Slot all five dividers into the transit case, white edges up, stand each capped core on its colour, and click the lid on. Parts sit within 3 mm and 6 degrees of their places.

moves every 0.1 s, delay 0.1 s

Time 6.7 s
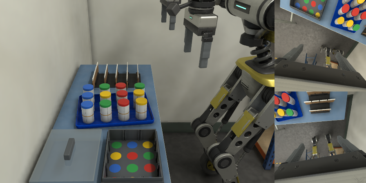C529 R533571516500600500482500598110e539539584 L543570423500600500482500598110e613510406

hold
R500500506500501500500e502497507
R501500516500502500500e504492518
R502499526500504500500e508487529
R503499534500505500500e513484537
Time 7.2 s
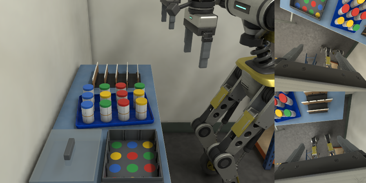C529 R533571522500600500486500599110e540535591 L543570423500600500482500598110e613510406

R503500540500506500500e517485542
R504500544500506500500
R504500545500507499500
R503501545500507499500
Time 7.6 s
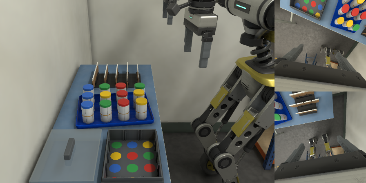C529 R535571541500600500495500600110e548533610 L543570423500600500482500598110e613510406

R503500545501507500500e523506538
R504500546501507500500
R504500546500507500500
R504501546500507500500
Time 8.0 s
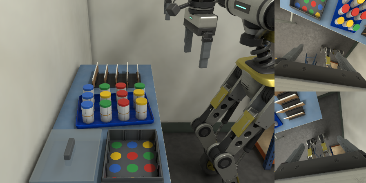C529 R536571561500600500506501600110e559537626 L543570423500600500482500598110e613510406

R504501544501506500500
R504500540501506499500
R504500534500505499500
R504499528500504500500
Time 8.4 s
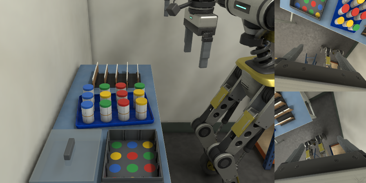C529 R538571578500600499515501599110e572542637 L543570423500600500482500598110e613510406

R503499518501503500500
hold
hold
hold
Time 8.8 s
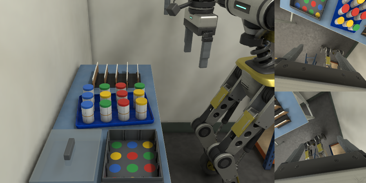C529 R539571583500600500517500599110e575543639 L543570423500600500482500598110e613510406

hold
hold
L501499498
L502499496
L504498493500499501500
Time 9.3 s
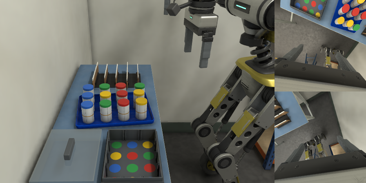C529 R539571583500600500517500599110e575543639 L543570422500600500482500598110e614510406

L506497490e510499498
L508496488500499501500
R500500501 L509496487499498501500e513500497
L511496485500498501500e516500497
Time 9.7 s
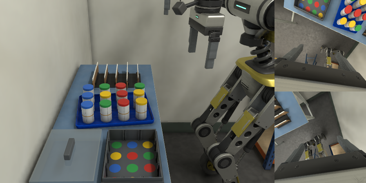C529 R539571583500600500517500599110e575543639 L547569417498600500480500598110e619511405

L513496483500499501500
L515497482501498502500e520503495
L516498482
L517499483501499501500e521506495
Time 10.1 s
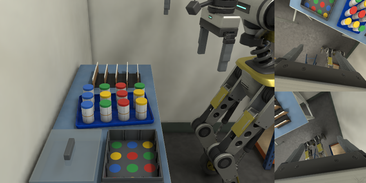C529 R539571583500600500517500599110e575543639 L553567410495600501478498597110e627512402

L518501483502499501500e522508495
L519502484503500502500e523511495
Re502497501 L519505486504501502500e523513494
L518507489504501502500
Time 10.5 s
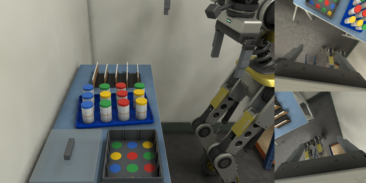C529 R539571583500600500517500599110e575542639 L561568403492600506478493597110e637517400

L516509493504502502500e519518494
L515511496505503502500
L513513499506505502500
L510514502507507502500
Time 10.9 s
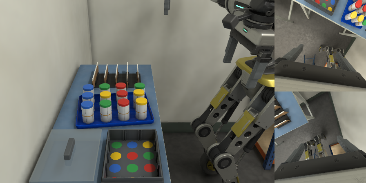C529 R539571583500600500517500599110e575542639 L568573401489598514483484597110e645527397

L507515506506508502500e508522495
L504515510506509503500e505524494
L500515514506511503500e501526494
L497514517506512503500e496526494
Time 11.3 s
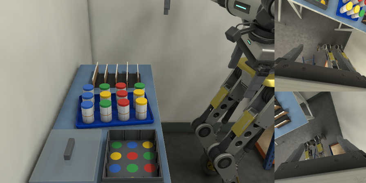C529 R539571583500600500517500599110e575542639 L569579405487596525498475597110e648537394

L495513520505514503500e493526494
L493510522504515504500e490522495
L492509523503516504500
L490507525502517504500
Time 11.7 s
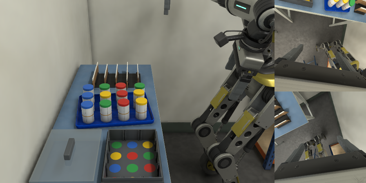C529 R539571583500600500517500599110e575542639 L567584414489594534521469593110e643547392

L490505526501518504500
L490502526500518503500
L490500525499518503500
L490499524498519504500e475508499
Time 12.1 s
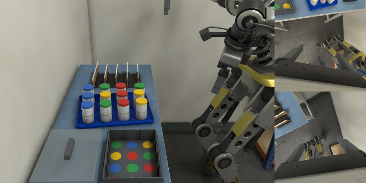C529 R539571583500600500517500599110e575542639 L562586426494593536547471583110e633556391

L492498523497519504500e479494499
Re500500499 L493496521495517504500e482483500
Re500502500 L494495519495516503500e482484501
L494494517494517503500
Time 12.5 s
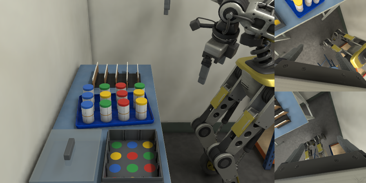C529 R539571583500600500517500599110e575542639 L559584435498595531569479569110e624552391

Re500500500 L495494515493516503500e481488503
L497495512492514502500
L498494510492513502500e486486503
L498495508493512502500e488484504
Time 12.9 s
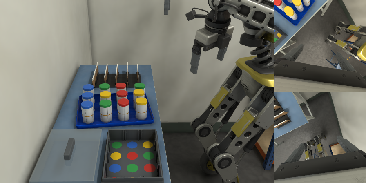C529 R539571583500600500517500599110e575542639 L557582440501598520584488554110e616546393

L498494506493511502500
L499494504493509501500e490487504
L499495503493508501500
L499495502494507501500e494487504
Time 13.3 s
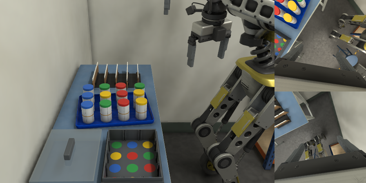C529 R539571583500600500517500599110e575542639 L557579442501600509591495541110e612541394

L500496501495506501500
L500496500495505501500e497490503
L500497500496504500500
L499498500497503500500
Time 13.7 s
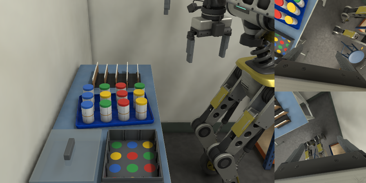C529 R539571583500600500517500599110e575542639 L557578443500600502594499534110e610536396

L499499500
L500499500
hold
L500500500499500500500
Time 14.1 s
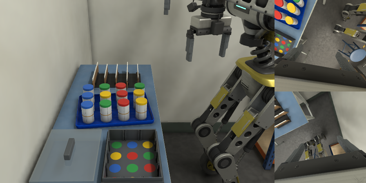C529 R539571583500600500517500599110e575542639 L556577443500600501594499533110e610536396

hold
L500500500500500500500
B501500502
B505500512
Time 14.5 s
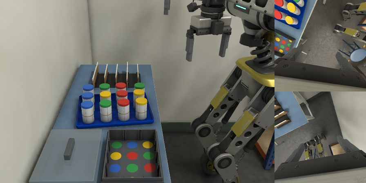C529 R539571583500600500517500599110e575542639 L556577442500600500594500533110e610536396

B511500527
R499500498 L500501499 B517501542
B522501554
R499500499 B526501563
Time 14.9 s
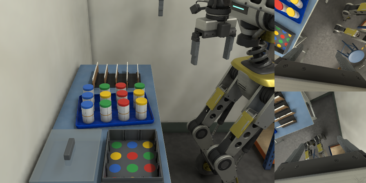C529 R526571569500600500505500600110e555542630 L560577432500600500590500544110e618536392

B528502569
L500500500 B529502570
R500500499 L501500499 B528502568
B525501561
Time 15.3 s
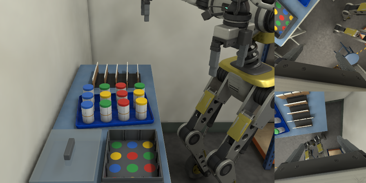C529 R506571542500600500484500599110e522542607 L569578415500600500579500562110e634536389

R501500500 B521501552
B515501539
L500500501 B509501524
Le500496501 B504500508
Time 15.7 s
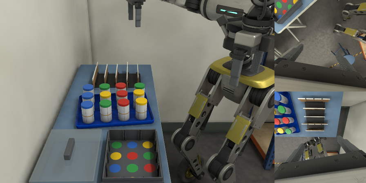C529 R498571524500600501472499596110e505542591 L575578406500600500570500571110e644536388

R500500502 L499499501 B502500494
B504500482
R500500501 L499500500 B507500471
B510499460
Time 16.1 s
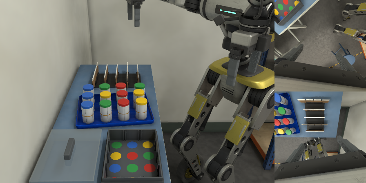C529 R497571529500600500477500597110e508542595 L569577407500600500574500568110e636535386

R500500501 B512499450
L499500501 B515499441
R500500501 B517499435
B518499429
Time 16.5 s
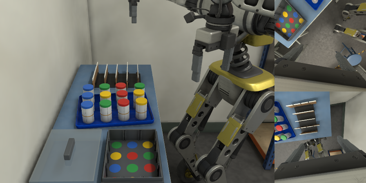C529 R497571545500600500494500600110e519542609 L546577413500600500584500554110e608535380

L499500500 B518499425
B518499423
B519499423
B519499425
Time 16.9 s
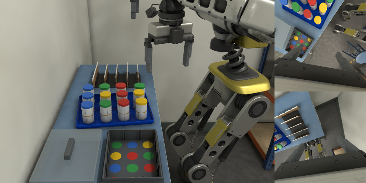C529 R500571566500600500517500598110e537542623 L517577426500600500594500533110e571535379

B518498429
B516498434
B514499440
B512500448
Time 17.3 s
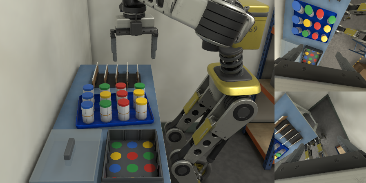C529 R507571584500600500537500593110e554542632 L495577443501600500599499513110e538535387

R500500499 B510500458
B508500469
L501500500 B505500480
L501500499
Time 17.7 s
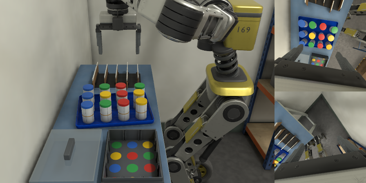C529 R512571592500600500546500589110e564542635 L486577453500600500600500503110e523535392

R499500499
hold
hold
L500500500
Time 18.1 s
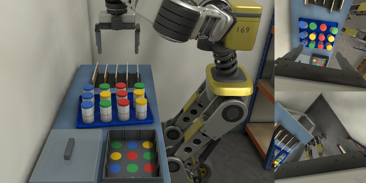C529 R512571592500600500546500589110e563542635 L486577453500600500600500503110e523535392

hold
hold
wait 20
L501503506500500500460
L501506513500500500460
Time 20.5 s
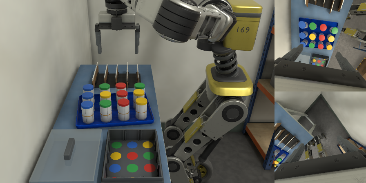C529 R512571592500600500546500589110e564542635 L486578454500600500600500503102e522535393

L501509520500500500460
L501511526500500500460
L503515533500500500466
L504518539
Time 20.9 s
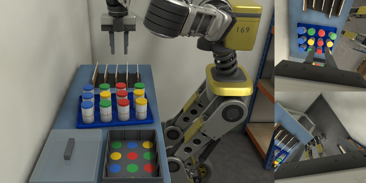C529 R512571592500600500546500589110e564542635 L487583465500600500600500503028e515534399

L504520542e474495529
L503520542
L503519541
L504518541
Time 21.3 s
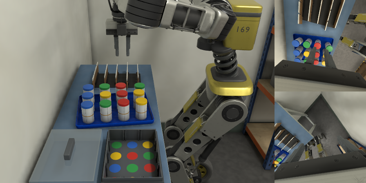C529 R512571592500600500546500589110e564542635 L488592483500600499600500503028e503533413

L504518540e480501537
L504518540
L504519540
L503520539
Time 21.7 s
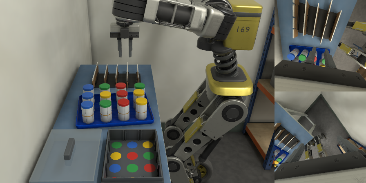C529 R512571592500600500546500589110e564542635 L490600501500600499600500503028e495535430

L502523534
L501525529
L501525522e495511524
L500524517
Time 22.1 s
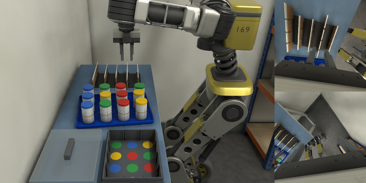C529 R512571592500600500546500589110e564542635 L491610514501600499600499503028e491540444

L500518511
L500513506
hold
L500502501
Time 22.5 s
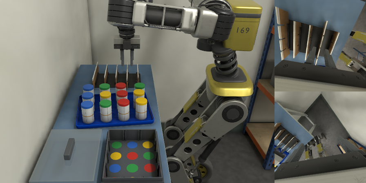C529 R512571592500600500546500589110e563542635 L491616517500600500600500503028e490543448

hold
hold
L500504500
L500509499
L500512499
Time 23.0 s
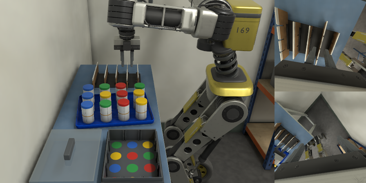C529 R512571592500600500546500589110e563543635 L491618517500600500600500503028e490544448

L500513499
L500513499
L500513499500501500500
L500512499
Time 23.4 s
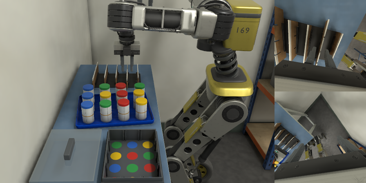C529 R512571592500600500546500589110e563543635 L491624517500600500600500502028e490548448

L500510499
hold
L500502500
hold
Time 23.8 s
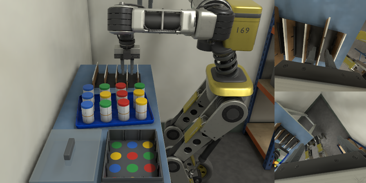C529 R512571592500600500546500589110e563543635 L491627517500600500600500502028e490549448

hold
L500499500500500500472
hold
hold
hold
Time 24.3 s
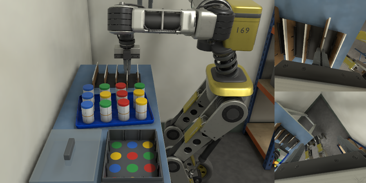C529 R512571592500600500546500589110e563543635 L491627517500600500600500502002e490549448

hold
hold
L500493500e500493500
L500485501
L499476501
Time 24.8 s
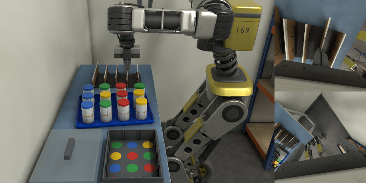C529 R512571592500600500546500589110e564541635 L491624517500600500600500502002e490547448

L499471499
L499466498500499500500
L501466494
L502471482e506482480
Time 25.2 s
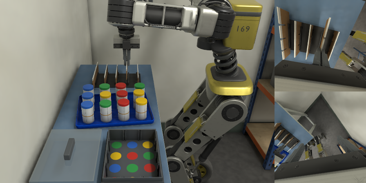C529 R512571592500600500546500589110e564542635 L491611516500600500600500503002e491540445

L503479469
L504488458500500500500
L505495452
L505499450e518499452
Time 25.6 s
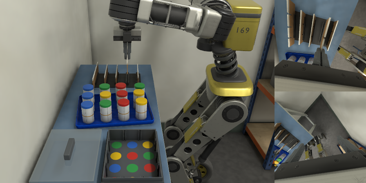C529 R512571592500600500546500589110e563542635 L492603501500600501600500503002e496536427

L505499450
L506499450
L506500450
L506501451
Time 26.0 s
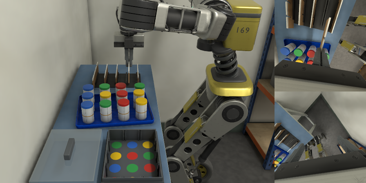C529 R512571592500600500546500589110e563542635 L495603479500600501600500503002e507538406

L506501451e538507459
L506500451
L505500451
L505501451
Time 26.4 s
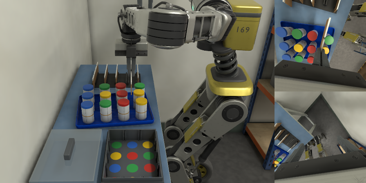C529 R512571592500600500546500589110e564542635 L497603458500600501600500503002e526543389

L505502451
L505501451
L506501451
L505501450
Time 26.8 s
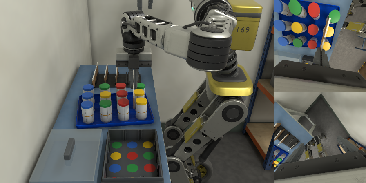C529 R512571592500600500546500589110e564542635 L500604436500600501600500503002e548551379

L504501450
L504500451e537516498
L504500452
L504500452
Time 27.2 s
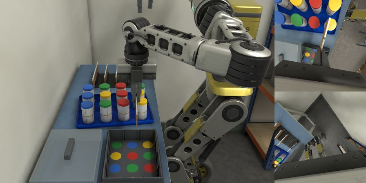C529 R512571592500600500546500589110e564542635 L502604415500600501600500503002e565558378

L504500451
L504502452e519509503
L504505455
L503515467
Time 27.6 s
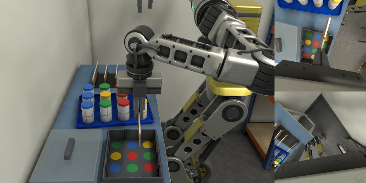C529 R512571592500600500546500589110e564542635 L504605394500600501600500503002e574561379

L502523481
L501522492
L500515498
L500508500
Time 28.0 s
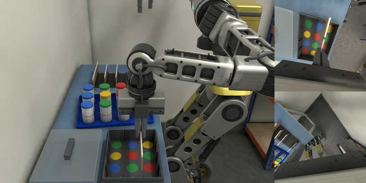C529 R512571592500600500546500589110e564542635 L505613386500600500600500503002e577561379

hold
hold
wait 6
L501502500
L501505501500501500500
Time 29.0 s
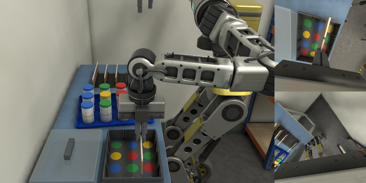C529 R512571592500600500546500589110e564542635 L505614386500600500600500503002e577561379

L501506501
L501506500
L500506500e500503500
L500506500
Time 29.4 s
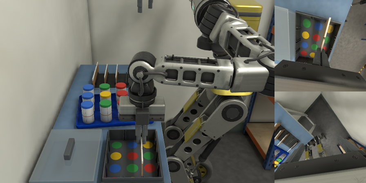C529 R512571592500600500546500589110e564542635 L505617386500600500600500502002e577561379

L500507500
L500508500
L500506501
L500504502
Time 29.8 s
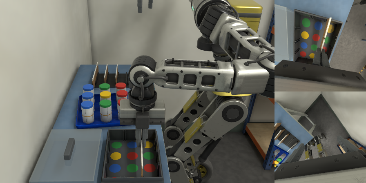C529 R512571592500600500546500589110e563542635 L505619386500600501600500502002e577562379

hold
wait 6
L500501502
L500500501
L500500500
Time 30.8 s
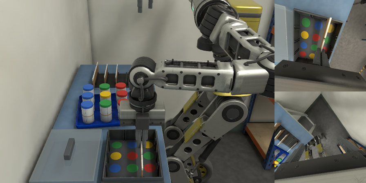C529 R512571592500600500546500589110e564542635 L505619386500600501600500502002e577562379

L500500500
L500500500499500500500
L500501500498500500500
L500503500498500500500
L500503500498500500500
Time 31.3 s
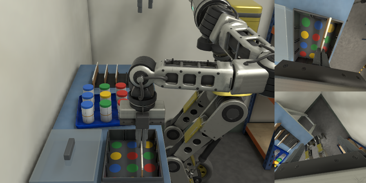C529 R512571592500600500546500589110e564542635 L505619386500600499600500502002e577561379

L500503500497500500500
L500503501
L500502501498500500500
L500502500498500500500
